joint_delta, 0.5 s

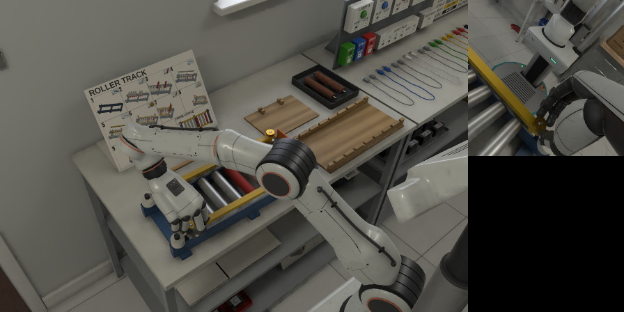R joints -24 43 67 -45 136 138, 548 225 112, 0 0 -100, -97 -25 0, 13, tips 13 50 174, 34 87 178, 8 80 174, -15 60 80, -31 59 72. Torso joints 455. Base. Camera -126 562 1106, 58 -42 -70, -59 -81 0

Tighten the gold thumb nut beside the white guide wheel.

R498483501457533448501t500500500i500501500m500501500r500499500l501500500 B500500500
